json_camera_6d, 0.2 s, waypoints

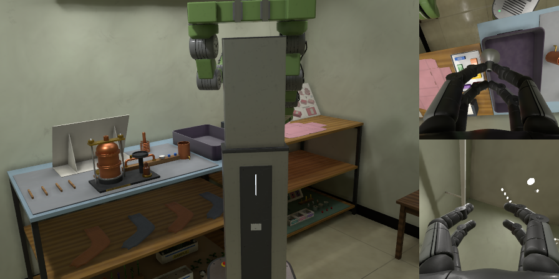R 452 -385 2183, 4 -100 1, 33 1 -94, 54, tips 18 -35 146, 18 35 146, -18 35 146, -18 -35 146. L 161 -274 2218, 16 97 19, -91 22 -35, 6, tips 18 11 147, 18 -11 147, -18 -7 146, -18 5 146. Base. Camera 1454, -4 -96 -26
{"right": {"position": [0.452, -0.385, 2.183], "rotation": [-0.942, -0.043, -0.332, 0.332, 0.008, -0.943], "gripper": 0.054, "thumb": [0.018, -0.035, 0.146], "index": [0.018, 0.035, 0.146], "middle": [-0.018, 0.035, 0.146], "ring": [-0.018, -0.035, 0.146]}, "left": {"position": [0.161, -0.274, 2.218], "rotation": [0.386, 0.119, -0.915, -0.908, 0.224, -0.354], "gripper": 0.006, "thumb": [0.018, 0.011, 0.147], "index": [0.018, -0.011, 0.147], "middle": [-0.018, -0.007, 0.146], "ring": [-0.018, 0.005, 0.146]}, "base": [0.000, 0.000, 0.000]}

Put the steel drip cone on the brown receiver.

{"right": {"position": [0.402, -0.346, 2.209], "rotation": [-0.942, 0.042, -0.333, 0.322, -0.169, -0.932], "gripper": 0.054, "thumb": [0.018, -0.036, 0.147], "index": [0.018, 0.035, 0.146], "middle": [-0.018, 0.035, 0.146], "ring": [-0.018, -0.035, 0.146]}, "left": {"position": [0.219, -0.308, 2.234], "rotation": [0.274, 0.146, -0.951, -0.937, 0.264, -0.229], "gripper": 0.000, "thumb": [0.018, 0.005, 0.145], "index": [0.018, -0.001, 0.144], "middle": [-0.018, -0.001, 0.143], "ring": [-0.018, -0.001, 0.143]}, "base": [0.000, 0.000, 0.000]}
